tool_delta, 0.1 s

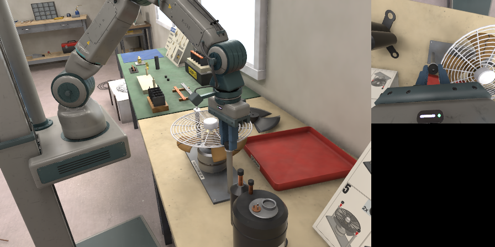R 80 387 653, 0 100 0, -49 0 87, 25. Camera 560, -4 44 90, 100 8 0

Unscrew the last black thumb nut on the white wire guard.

R500501500500500436490
